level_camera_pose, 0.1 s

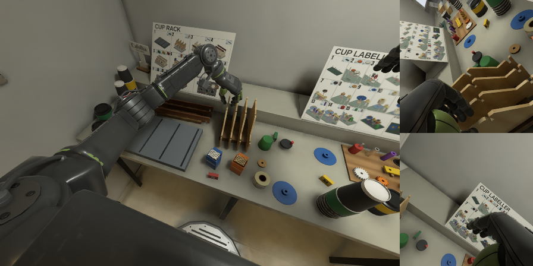R 381 174 266, 0 100 0, 34 0 94, 96, tips 15 -12 123, 21 106 124, 4 106 125, -13 107 122, -28 104 102. L 123 437 506, 4 99 17, -97 0 24, 16, tips 15 -31 124, 21 -63 126, 4 -62 125, -12 -63 122, -28 -65 109. Base. Head 20 52. Camera 607, 0 79 61, 100 0 0
R595544317500600500534500594096t500500500i500500500m500500500r500500500l500500500 L531609376504599517403500524016t500500500i500500500m500500500r500500500l500500500 B500500500 E500500

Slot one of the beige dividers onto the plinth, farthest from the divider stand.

L531609376504599517403500524017i500500499 E499500
